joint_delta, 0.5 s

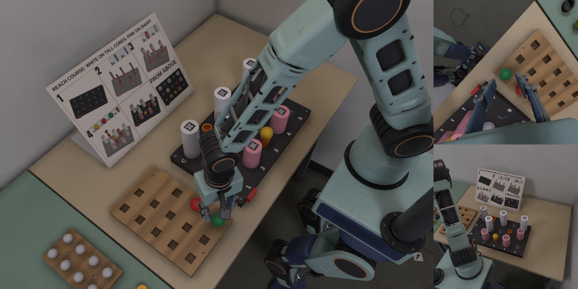R joints -41 28 6 126 -7 27 82, 295 278 100, 0 -1 -100, 49 87 -1, 54. Torso joints 401. Camera 84 574 929, 33 -46 -82, -80 -59 0

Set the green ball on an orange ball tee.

R502508498508499475498500
